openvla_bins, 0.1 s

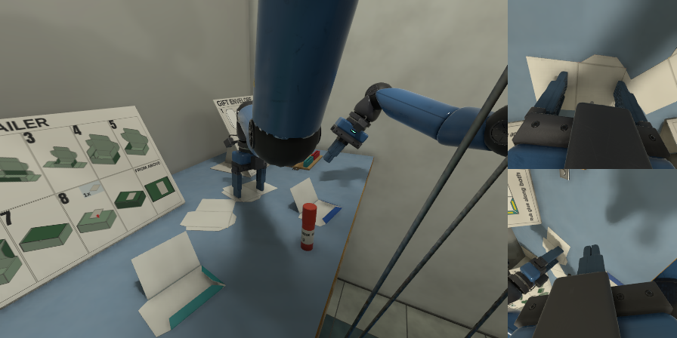R 239 -37 742, -53 76 37, 84 54 7, 0. L -15 62 703, -2 94 34, -79 19 -58, 76. Base. Camera 321, -2 -94 -35

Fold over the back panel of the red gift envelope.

128 128 128 128 128 128 14 136 128 129 128 127 127 206 128 128 128
